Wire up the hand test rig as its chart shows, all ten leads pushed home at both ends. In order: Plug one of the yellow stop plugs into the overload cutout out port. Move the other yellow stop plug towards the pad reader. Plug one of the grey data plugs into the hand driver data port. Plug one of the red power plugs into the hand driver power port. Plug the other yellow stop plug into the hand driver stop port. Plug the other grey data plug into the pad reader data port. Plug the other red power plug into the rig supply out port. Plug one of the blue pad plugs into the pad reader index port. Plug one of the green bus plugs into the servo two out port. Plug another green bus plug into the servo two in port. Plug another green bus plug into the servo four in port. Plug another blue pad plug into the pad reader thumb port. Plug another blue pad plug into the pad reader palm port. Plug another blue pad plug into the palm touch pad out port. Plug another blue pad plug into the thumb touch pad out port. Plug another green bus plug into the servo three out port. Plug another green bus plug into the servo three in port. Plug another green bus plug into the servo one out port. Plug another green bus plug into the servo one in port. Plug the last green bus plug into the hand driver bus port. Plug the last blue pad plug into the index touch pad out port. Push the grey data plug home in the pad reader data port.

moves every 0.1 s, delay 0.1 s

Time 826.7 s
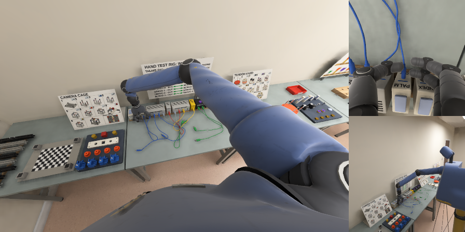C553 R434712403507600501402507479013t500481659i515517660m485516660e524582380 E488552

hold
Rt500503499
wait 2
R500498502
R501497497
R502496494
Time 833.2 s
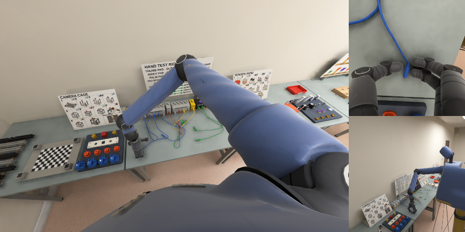C553 R439721336500600500522500402018t500479658i515520660m485520660e519577379 E488552

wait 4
Rt500505500i500495500m500495500
hold
R500500499i500495500m500495500
Rt500503500i500495500m500495500
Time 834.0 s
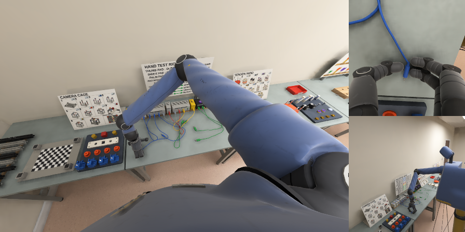C553 R439721336500600500522500402012t500482658i515516660m485516660e519577379 E488552

R499500499t500503500i500495500m500495500
Rt500503500i500495500m500495500
Rt500499500i500501500m500500501
Rt500501499i500499499m500499499
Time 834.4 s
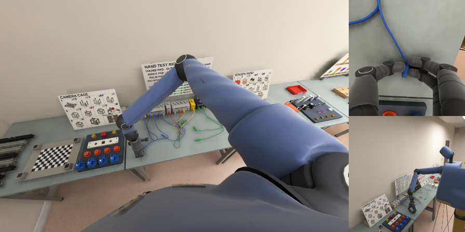C553 R439721336500600500522500402004t500485659i515512660m485512660e519577379 E488552

Rt500504497i500497498m500497498
Rt500507496i500495497m500495497
Rt500506497
Ri500495498m500495498
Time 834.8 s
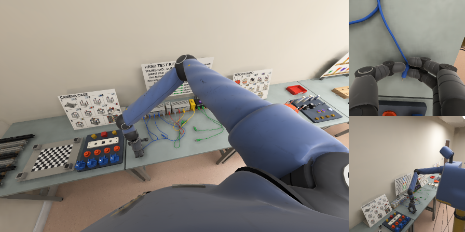C553 R439721336500600500522500402003t500486657i515511659m485511659e519577379 E488552

Rt500505498
R500499499t500504498i500496499
R500497498t500505498
R499495498
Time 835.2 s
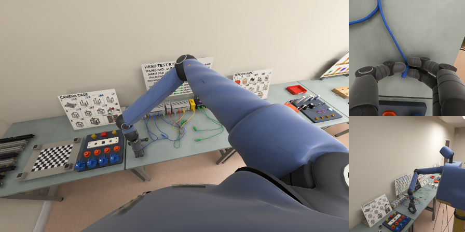C553 R439721336500600500522500402002t500486657i515510659m485511659e519577379 E488552

R499494499
R499493499i500497499m500495498
R499491499
R499489499
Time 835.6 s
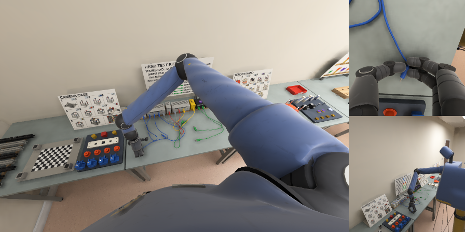C553 R439719336500600500522500402000t500487658i515509659m485511659e519576380 E488552

R499485499
R500486499
Rt500506497i500497499m500494498
hold
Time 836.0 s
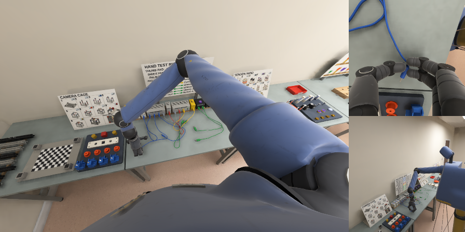C553 R439714336500600500522500402000t500487658i515508659m485510660e520572380 E488552

hold
Rt500507496i500497499m500493497
R499499499
R499500499
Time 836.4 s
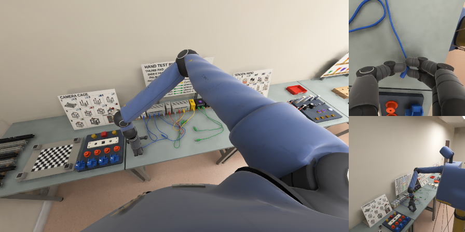C553 R439714336500600500522500402000t500487658i515505658m485511660e520572380 E488552

R499506500
R500512500
R500513499
R499510499
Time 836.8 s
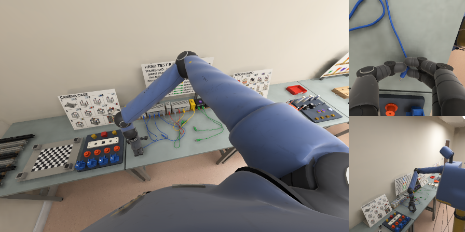C553 R439717336500600500522500402000t500488658i515504657m485511660e520574380 E488552

R499507498
R499504498
R499503499
hold
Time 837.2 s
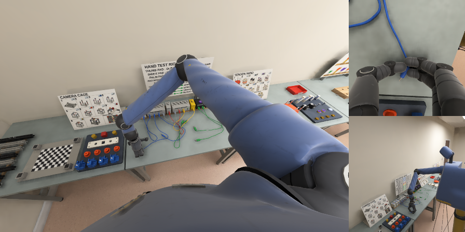C553 R439721336500600500522500402000t500488658i515504657m485511660e519577379 E488552

R500500499
hold
Rt500508496i500499500m500492496
Ri500498499m500491496
hold
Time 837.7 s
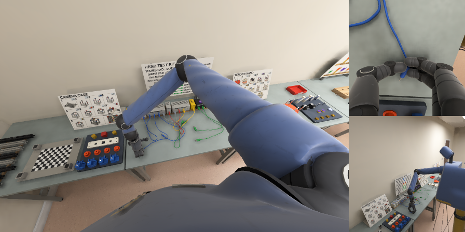C553 R439721336500600500522500402000t500488658i515504657m485511660e519578379 E488552

Rt500505497i500502501m500494497
R499501499t500500499i500507502m500499499
Rt500491500i500516503m500509500
Rt500490501i500513503m500510500
Rt500490501i500516503m500510500
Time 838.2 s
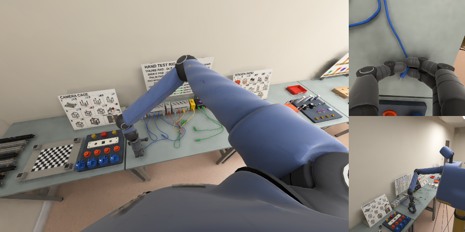C553 R439721336500600500522500402002t500486658i515508657m485513660e519578379 E488552

Rt500496500i500513503m500504500
Rt500499500i500512503m500501500
R500500498t500501500i500509504m500499500
hold
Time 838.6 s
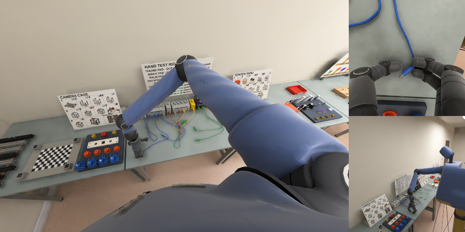C553 R439721336500600500522500402021t500477658i515521658m485521660e519578379 E488552

Ri500506504m500499500
Ri500505504
hold
Ri500504505
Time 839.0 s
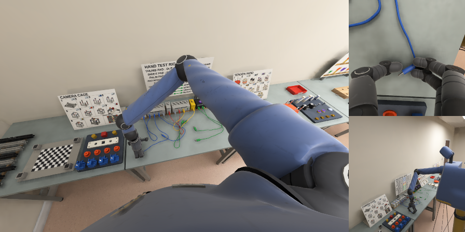C553 R439721336500600500522500402021t500478658i515522659m485521660e519578379 E488552

hold
Ri500504505
R499498499
R499495499i500504504e500495501
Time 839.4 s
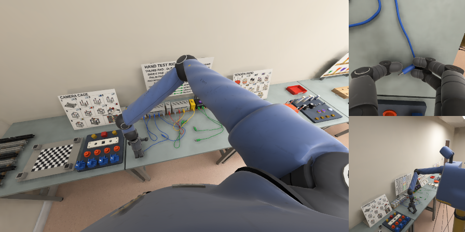C553 R439721336500600500522499402020t500478658i515521660m485520660e519577380 E488552

R500492498i500503503
R500490498i500501501
R500492498500502500500i500497498
R500496498500505500500i500496497
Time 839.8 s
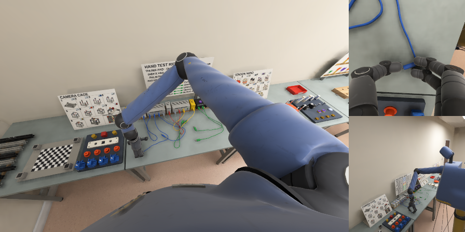C553 R439718336500600500522500402022t500478658i515525664m485520660e519575380 E488552

R500498498500508500500i500496497
R499498498500511500500
R499498498500514500500
R500498497501515500500
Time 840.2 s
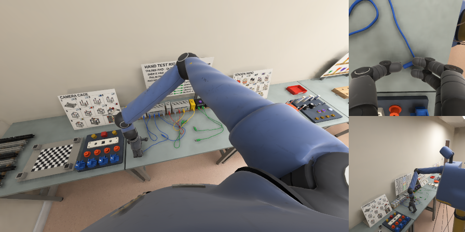C553 R439717335500600500510500401020t500478658i515521660m485520660e521576380 E488552

R500497497501516500500
R500497497500516500500e503504500
R500497497500516500500
R499497497500516500500
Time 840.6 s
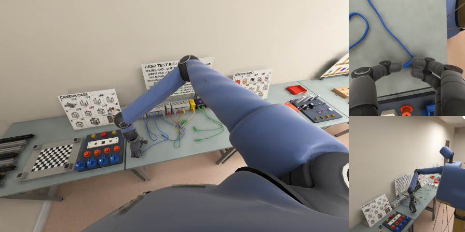C553 R439716335499600500486500401020t500478658i515520660m485520660e522578380 E488552

R499498498500514500500
R499498498500512500500
R500498498500509500500
R500498498500505499500
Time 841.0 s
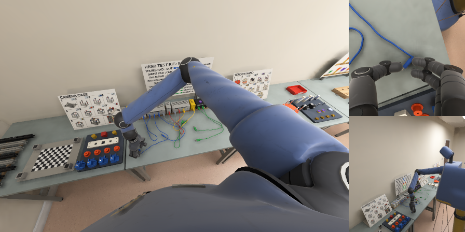C553 R439715334499600500465500406020t500478658i515520660m485520660e524581380 E488552

hold
R499499499501501500500
hold
R499499499500500500500
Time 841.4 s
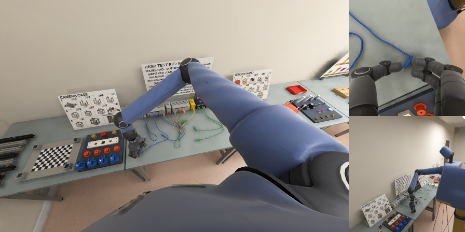C553 R439715334500600500460500408020t500478658i515520660m485520660e524581380 E488552

hold
hold
R500500499500501500500
R500500499500504500500
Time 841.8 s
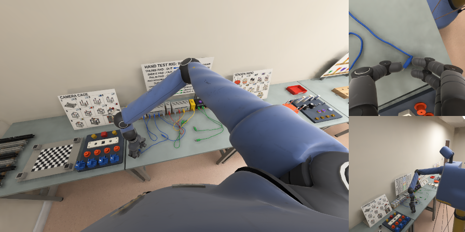C553 R439715334500600500460500408020t500478658i515520660m485520660e524581380 E488552

R500500498500508500500
R500500497500511500500
R501500497500514500500
R501500497500516500500
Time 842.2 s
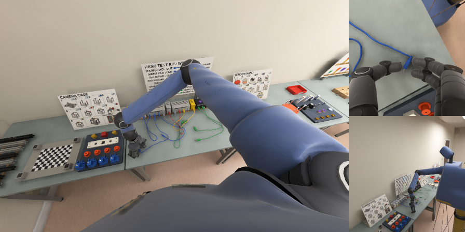C553 R439715333500600500450500413020t500478658i515520660m485520660e525583380 E488552

R500501497500514499500e501505499
R500501497500512499500
R500500498501509500500
R500500498501505500500
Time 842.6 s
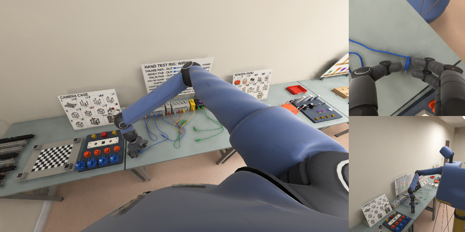C553 R440716332500600500433500426020t500478658i515520660m485520660e526586379 E488552

R499499498500502500500
hold
hold
R500500499
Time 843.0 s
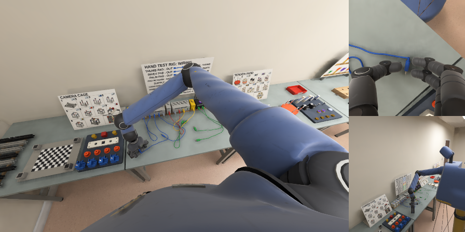C553 R440716332500600500429500429020t500478658i515520660m485520660e526587379 E488552

R500502499
R500503499500501500500
R499503499
R499504499
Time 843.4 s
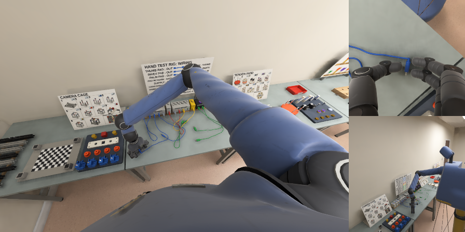C553 R440717332500600500429500430020t500478658i515520660m485520660e526588379 E488552

R500504498
R500504498
R500504499
R500504499
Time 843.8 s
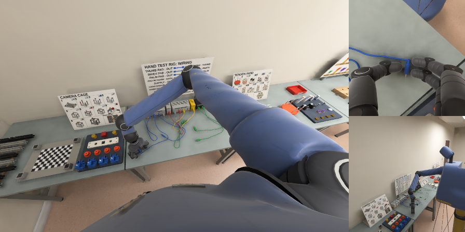C553 R440720332500600500429500430020t500478658i515520660m485520660e526590379 E488552

R500503500
R499502500
R499502499
R499502499
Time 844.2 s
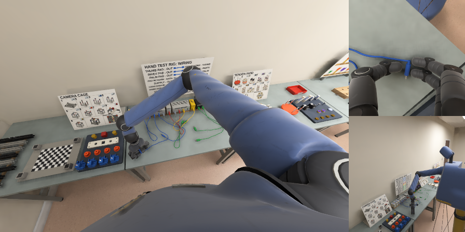C553 R440721332500600500429500430020t500478658i515520660m485520660e526590379 E488552

R500502499
R500499499
hold
hold
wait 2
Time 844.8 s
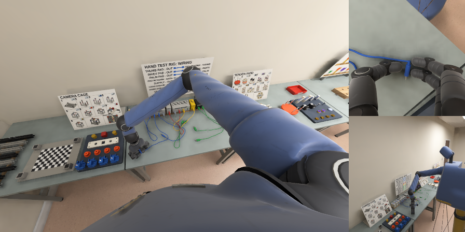C553 R440721332500600500429500430019t500478658i515520660m485520660e526591378 E488552

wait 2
R500500499
R501500498t500502500i500497500m500497500
Rt500504500i500495500m500495500
hold
R499500499t500504500i500495500m500495500
Rt500503500i500495500m500495500
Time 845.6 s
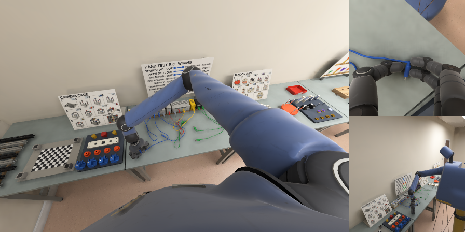C553 R440722332500600500429500430012t500482658i515516660m485516660e527591379 E488552

Rt500503500i500495500m500495500
Rt500503500i500495500m500495500
Rt500501500i500499500m500499500
R500501499t500504498i500497498m500497498
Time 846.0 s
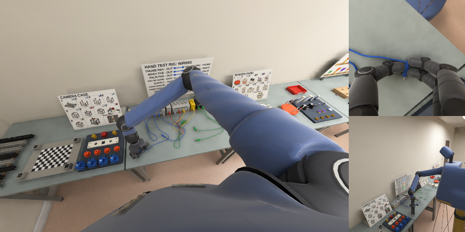C553 R440721332500600500429500430005t500484659i515511660m485512660e527591379 E488552

Rt500507496i500495497m500494497
Rt500508496i500494497
hold
hold
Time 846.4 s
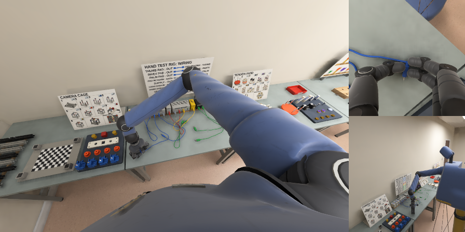C553 R440722332500600500429500430003t500485658i515511659m485511660e527591378 E488552

R499499499
R499497499
R499496499t500506497
R499495499t500503499i500497499m500496499
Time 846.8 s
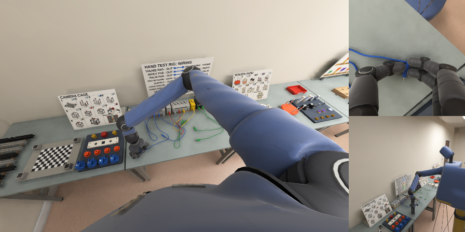C553 R440721332500600500429500430002t500486658i515511660m485511660e527591378 E488552

R499493499
R500491499m500496498
R500488499t500504497i500496498
R499487498
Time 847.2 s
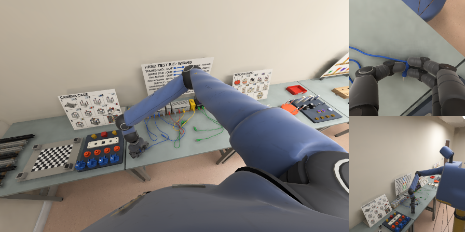C553 R441718332500600500429500430003t500486658i515511660m485511661e527589379 E488552

R499491498
hold
hold
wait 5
R499496500
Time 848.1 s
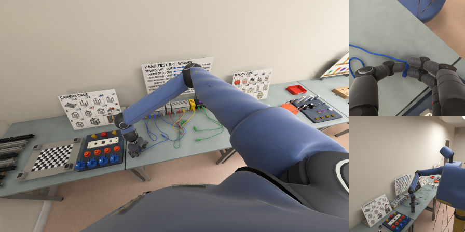C553 R440715332500600500429500430003t500485658i515510660m485511660e527587380 E488552

R498492502500501500500t500505498i500495498m500495498
R497485504500502500500
R496478506500503500500
R494473509500504500500e501481504
